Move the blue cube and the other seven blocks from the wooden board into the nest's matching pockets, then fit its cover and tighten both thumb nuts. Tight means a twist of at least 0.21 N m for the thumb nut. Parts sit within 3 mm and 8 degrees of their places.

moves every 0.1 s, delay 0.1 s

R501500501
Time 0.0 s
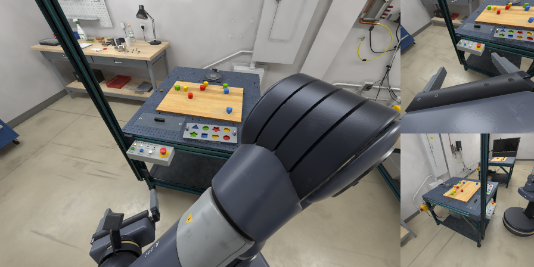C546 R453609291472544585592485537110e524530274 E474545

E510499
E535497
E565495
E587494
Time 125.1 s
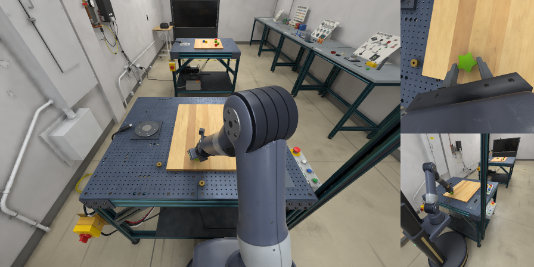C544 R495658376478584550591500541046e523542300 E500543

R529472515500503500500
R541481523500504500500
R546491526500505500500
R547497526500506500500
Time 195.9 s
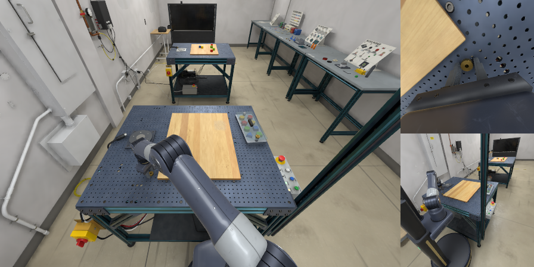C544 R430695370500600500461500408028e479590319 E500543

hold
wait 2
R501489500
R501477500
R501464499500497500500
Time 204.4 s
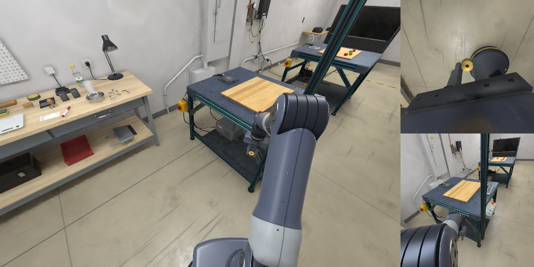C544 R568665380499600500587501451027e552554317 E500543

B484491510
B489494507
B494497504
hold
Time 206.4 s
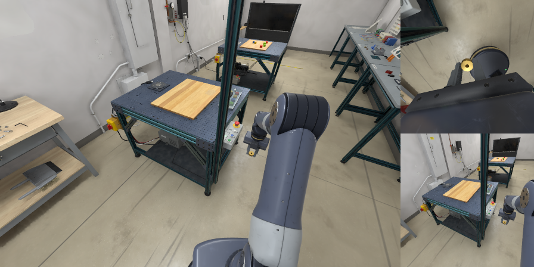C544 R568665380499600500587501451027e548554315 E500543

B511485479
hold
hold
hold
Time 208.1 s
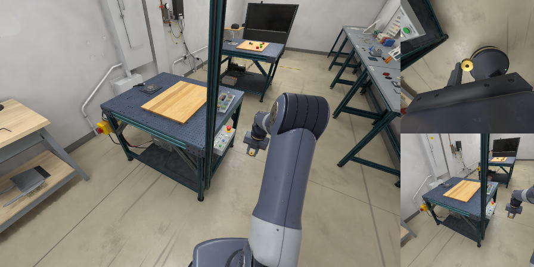C544 R568665380499600500587501451027e551554315 E500543

B530467531
B533464534
B536462536
B539459540
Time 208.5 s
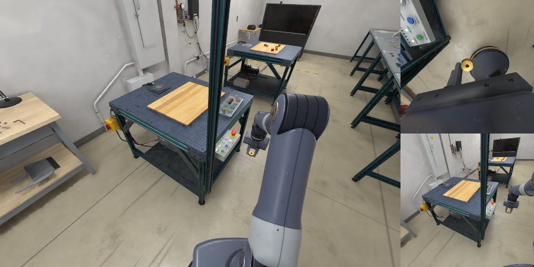C544 R568665380499600500587501451027e551554315 E500543

B540457541
B543454544
B546452546
B547451548
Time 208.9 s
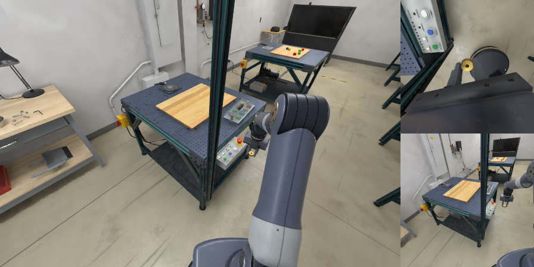C544 R568665380499600500587501451027e551554314 E500543

B548450549
B549449549
B550447551
B551447552
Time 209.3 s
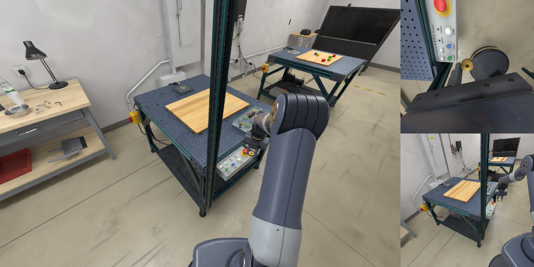C544 R568665380499600500587501451027e551554314 E500543

B551447551
B552446552
B551448551
B552447553
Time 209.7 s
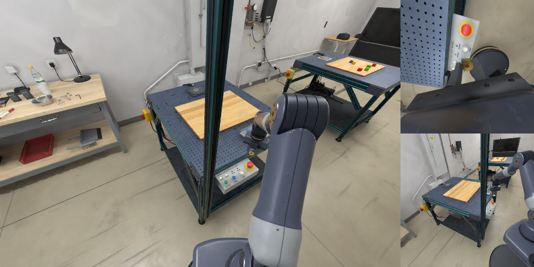C544 R568665380499600500587501451027e550554314 E500543

B551447552
B550447551
B549449549
B547452547
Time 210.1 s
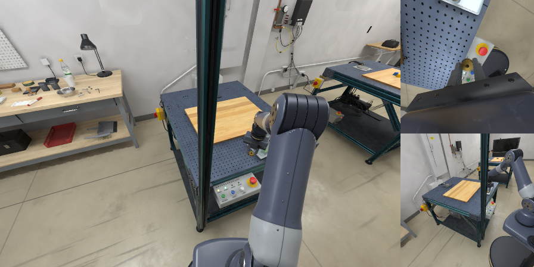C544 R568665380499600500587501451027e550554314 E500543

B546452547
B543454544
B541456542
B539459539
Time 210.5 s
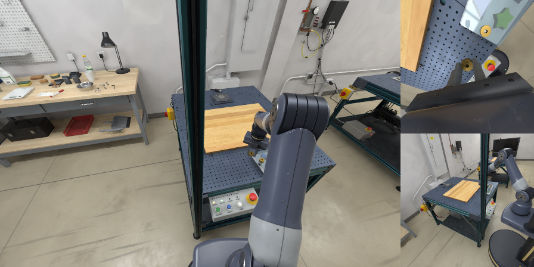C544 R568665380499600500587501451027e551554314 E500543

B536461537
B534464535
B531467532
B528470529
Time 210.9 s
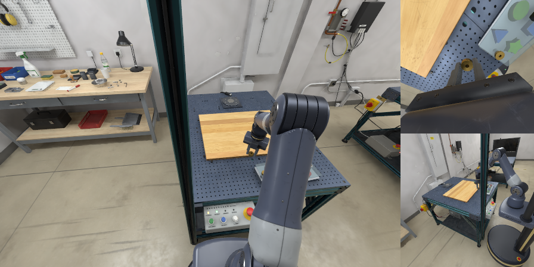C544 R568665380499600500587501451027e551554315 E500543

B525473526
B522476523
B519479520
B515483516
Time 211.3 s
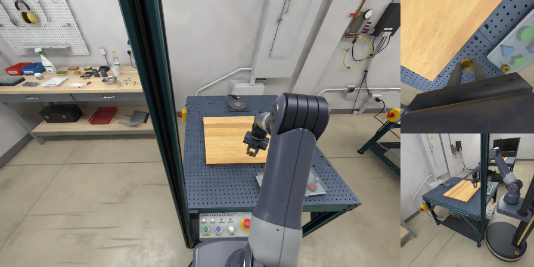C544 R568665380499600500587501451027e551554315 E500543

B512487512
B508491509
B505494505
hold
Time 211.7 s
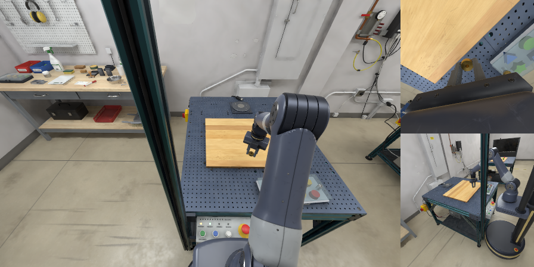C544 R568665380499600500587501451027e552554316 E500543

hold
hold
R509500495500501500500
R519500491500502500500
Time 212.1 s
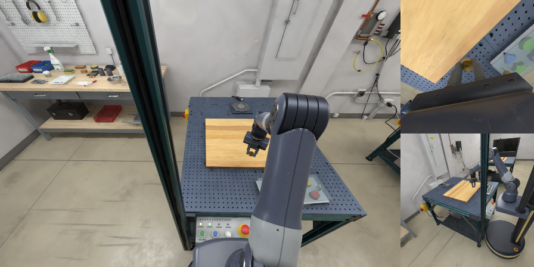C544 R568665380499600500587501451027e552554316 E500543

R528500487500504500500
R535501485500506500500
R542501482500508500500
R546501479500510499500
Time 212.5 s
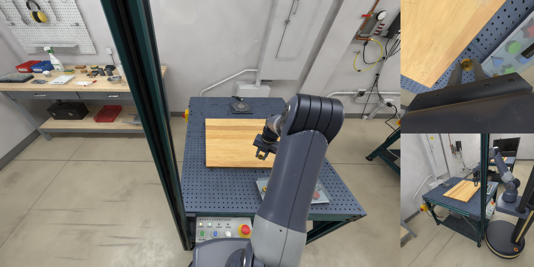C544 R582666374499600500583501444027e558554314 E500543

R546501479500511499500
R547502479500512499500
R548502479500513499500
R547502479500513499500
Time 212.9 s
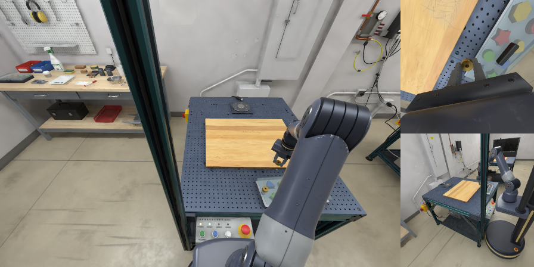C544 R602667365499600500572500431027e567554310 E500543

R546502479500512500500
R546502479500512500500
R546501480500512499500
R546502479500512499500
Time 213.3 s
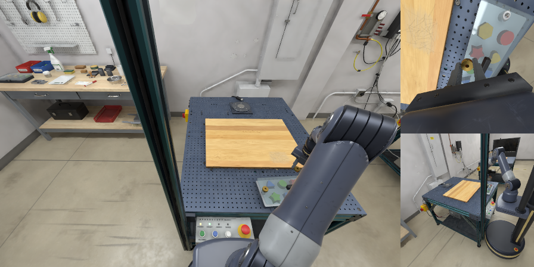C544 R622668356499600500558500418027e578557307 E500543

R546503479500511499500
R545505479500510499500
R540509482500508499500
R532513486500506500500
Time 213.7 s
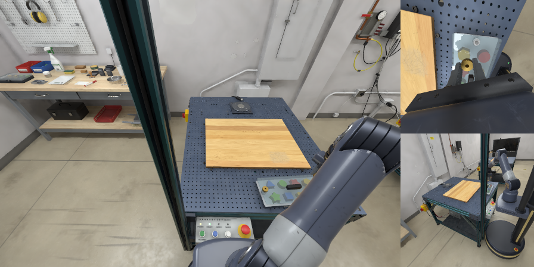C544 R642670347500600500544500410027e588562303 E500543

R520516491500505500500
R510516495500503499500
R503510497
hold
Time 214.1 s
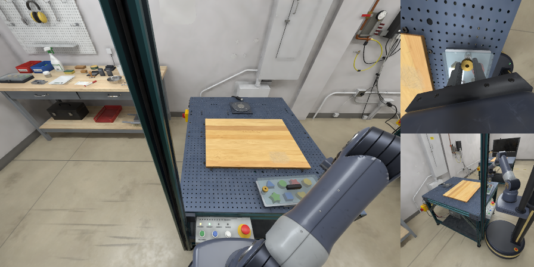C544 R650677344500600500538500408027e595569302 E500543

hold
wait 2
R499499500
R499499501
hold
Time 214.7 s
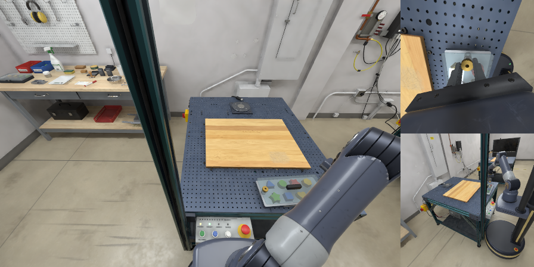C544 R650677344501600500538500408027e596569302 E500543

hold
R499499499
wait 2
R499501498
R499503497
R499504497
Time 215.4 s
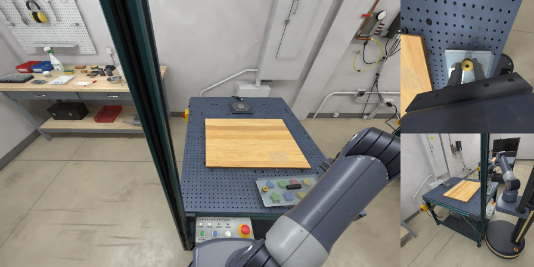C544 R650677344501600500538500408027e596569303 E500543

R499503499
R499503499
R500503499
R500503499
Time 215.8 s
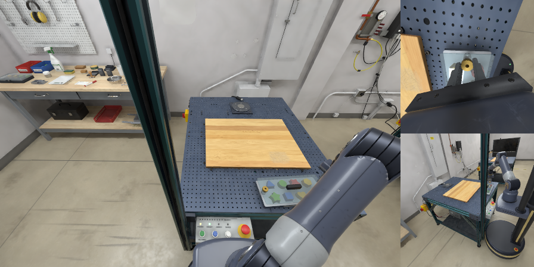C544 R650679343501600500538500408027e596570303 E500543

R499502500
R499502500
hold
R499501499
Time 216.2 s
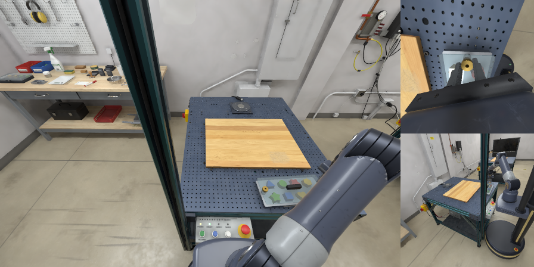C544 R650681343501600500538500408027e597571303 E500543

R499502499
R499499500
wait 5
R500499500500501500500
R499499500500506500500
R499499500500514500500
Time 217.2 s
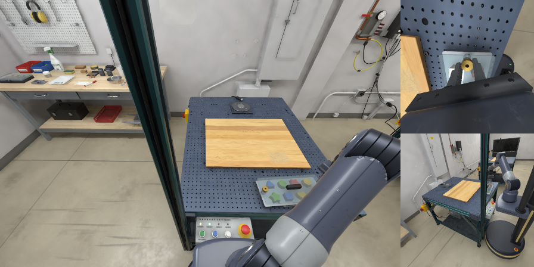C544 R650681344500600500537500407027e597571303 E500543

R499499500500530500500
R499499500500545500500
R499499500500553500500
R499499499500555500500
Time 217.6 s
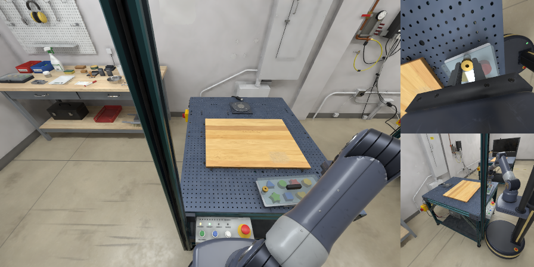C544 R650681344501600500486500401027e597571303 E500543

R499499499500554500500
R499499499500554500500
R499499499500554500500
R499499499500554501500
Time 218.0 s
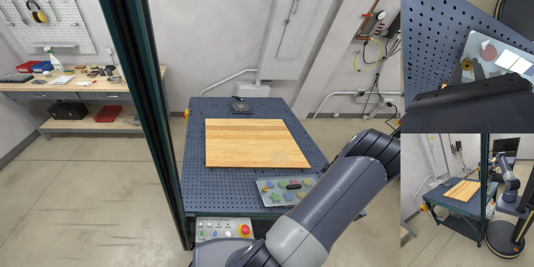C544 R650681344501600500418500443027e597571303 E500543

R499499499500554500500
R499499499500555500500
R499499499500554500500
R499499499500554500500
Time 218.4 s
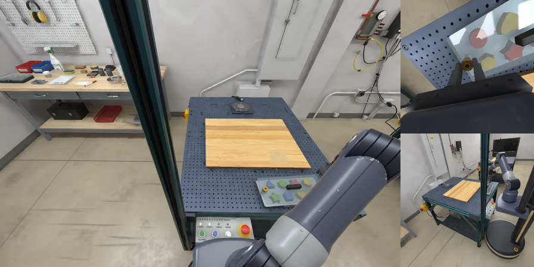C544 R650681344500600500402501521027e597571303 E500543

R499499499500555500500
R499499499500554500500
R499499499500555500500
R499499499500555500500
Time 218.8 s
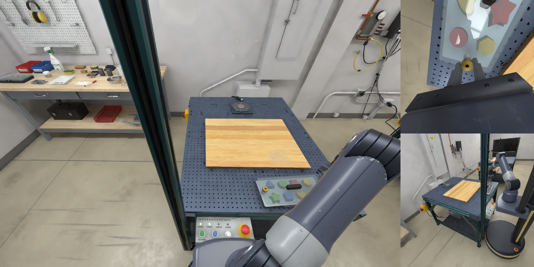C544 R650681343500600500449501586026e597571303 E500543

R499499499500553500500
R499499499500554500500
R499499500500555500500
R499499500500554500500
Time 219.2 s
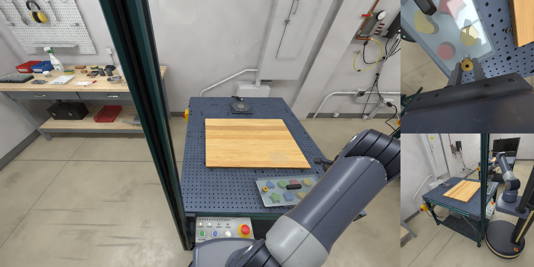C544 R650681343500600500529500596026e597571303 E500543

R499499500500553500500
R499499500500554500500
R499499500500555500500
R499499500500554500500
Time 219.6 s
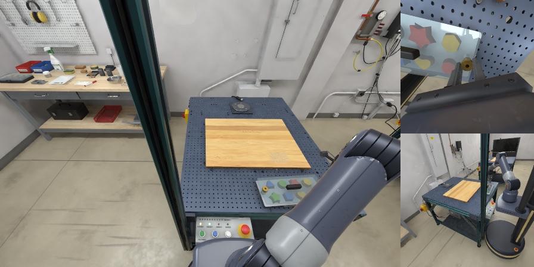C544 R650681344500600500589500545026e597571303 E500543

R499500500500554500500
R499500500500554500500
R499500500500554500500
R499500500500550500500
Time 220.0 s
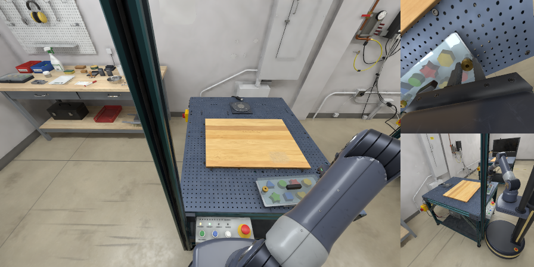C544 R650681344500600500594500465026e597571303 E500543

R499499500500532500500
hold
hold
hold
